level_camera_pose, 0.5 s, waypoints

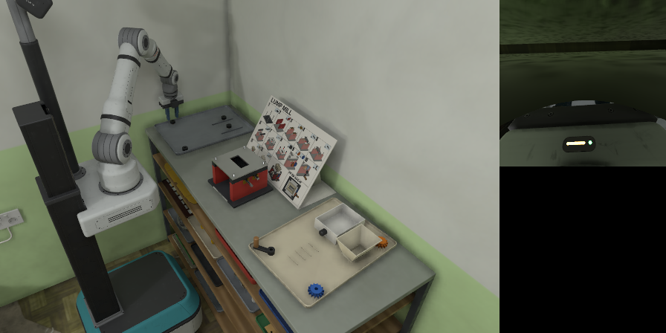R -392 970 1728, -7 99 10, 82 0 57, 35. Base. Camera 1018, 0 60 80, 100 0 0
R402743682493599510582500557035 B500500500

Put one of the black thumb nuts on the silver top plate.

R402748682493599510583500555034
